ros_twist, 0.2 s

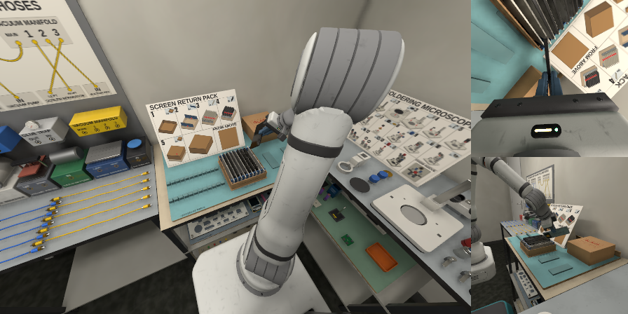R 488 -225 160, 59 32 -74, 37 72 59, 6. Base. Head -23 46. Camera -2 118 612, 64 -27 -72, -39 -92 0

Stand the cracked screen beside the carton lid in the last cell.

twist: {linear: {x: -0.037, y: 0.049, z: 0.012}, angular: {x: -0.36, y: 0.34, z: 0.41}}
gripper: {position: 0.000}
cmd_vel: {linear: {x: 0.000, y: 0.000}, angular: {z: 0.00}}
head: {pan: 0.00, tilt: 0.00}
